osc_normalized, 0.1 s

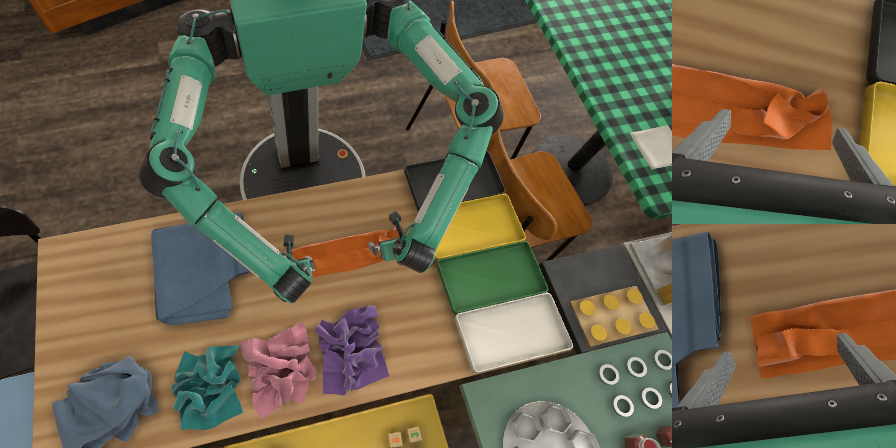R 611 -162 92, -52 0 -85, 0 100 0, 109. L 612 142 90, -52 0 -86, 0 100 0, 110. Base. Camera 1034 -170 1293, -39 13 -91, 25 97 3

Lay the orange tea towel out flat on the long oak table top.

[-0.033, -0.010, 0.019, -0.005, -0.094, 0.002, -0.99, -0.035, -0.005, 0.014, 0.000, -0.098, -0.003, -1.00, 0.000, 0.000, 0.000]
